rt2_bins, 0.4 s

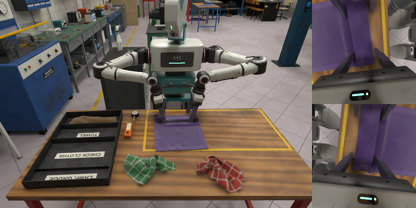R 343 -87 844, -1 22 -98, 100 3 0, 88. L 337 69 844, 1 -22 -97, -100 -3 0, 86. Base. Camera 1299 -106 1535, -85 -2 -53, -1 100 -2

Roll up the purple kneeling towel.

0 123 128 127 130 129 127 151 123 128 126 128 128 128 145 128 128 128
